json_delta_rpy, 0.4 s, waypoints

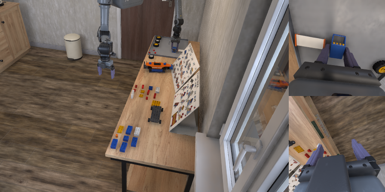R 359 -523 984, 0 0 -100, -94 -34 0, 94. L 202 534 800, 0 0 -100, -85 -53 0, 46. Base. Camera 1478 -1374 1885, -52 59 -61, 73 69 5

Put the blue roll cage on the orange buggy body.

{"right": {"position": {"x": 0.1, "y": -0.1, "z": 0.1}}, "left": {"position": {"x": 0.8, "y": -1.0, "z": 2.0}, "rotation": {"roll": 0.0, "pitch": 0.1, "yaw": 0.0}, "grip": 0.32}}
